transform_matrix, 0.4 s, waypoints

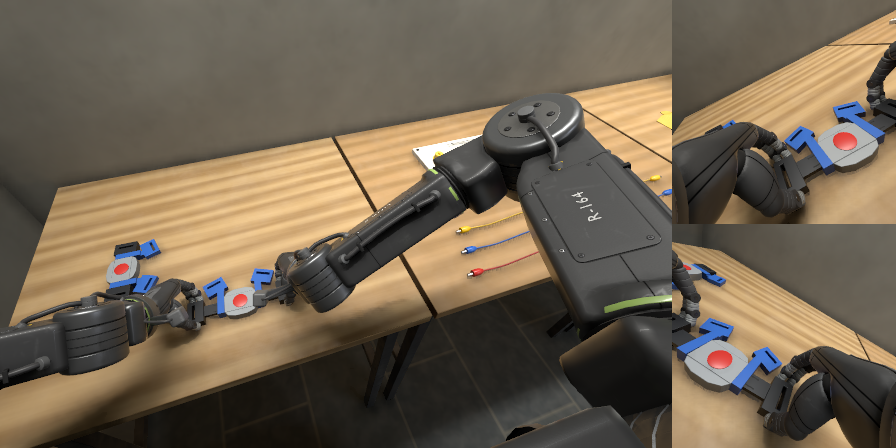R 458 -24 815, 2 22 -97, 100 -2 1, 36, tips 12 15 104, 21 63 105, 5 64 105, -8 36 47, -18 35 43. L 458 137 816, 0 -31 -95, -100 -1 0, 36, tips 12 -14 104, 20 -63 105, 6 -63 105, -8 -36 47, -18 -35 43. Base. Camera 129 -22 1346, 64 -20 -74, -29 -96 0
right matrix: 0.020 1.000 0.018 0.458 0.975 -0.023 0.223 -0.024 0.223 0.013 -0.975 0.815; gripper: 0.036; thumb: 0.012 0.015 0.104; index: 0.021 0.063 0.105; middle: 0.005 0.064 0.105; ring: -0.008 0.036 0.047; little: -0.018 0.035 0.043
left matrix: 0.009 -1.000 0.003 0.458 -0.952 -0.010 -0.307 0.137 0.307 0.000 -0.952 0.816; gripper: 0.036; thumb: 0.012 -0.014 0.104; index: 0.020 -0.063 0.105; middle: 0.006 -0.063 0.105; ring: -0.008 -0.036 0.047; little: -0.018 -0.035 0.043
base: 0.000 0.000 0.000

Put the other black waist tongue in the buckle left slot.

right matrix: 0.053 0.998 0.026 0.455 0.972 -0.057 0.230 -0.021 0.231 0.013 -0.973 0.815; gripper: 0.021; thumb: 0.016 0.050 0.091; index: 0.018 0.045 0.100; middle: 0.005 0.046 0.098
left matrix: -0.003 -1.000 -0.006 0.460 -0.952 0.004 -0.306 0.134 0.306 0.005 -0.952 0.816; gripper: 0.021; thumb: 0.015 -0.040 0.097; index: 0.018 -0.049 0.102; middle: 0.005 -0.050 0.101; ring: -0.009 -0.036 0.047; little: -0.018 -0.034 0.043
